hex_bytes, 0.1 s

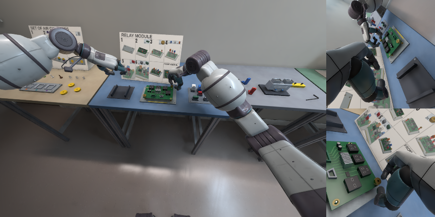R 71 460 575, -3 100 5, -53 -6 85, 12, tips 24 35 133, 26 81 135, 9 55 93. L -263 357 562, 8 87 49, -100 6 5, 17, tips 25 -32 133, 25 -85 135, 9 -54 92. Base. Camera 493, 0 77 64, 100 0 0

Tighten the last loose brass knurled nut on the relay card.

85E7FE7FE800800800E838008008007FA81280C800800800800800800800800800DAE800800800800800800800800800800800800
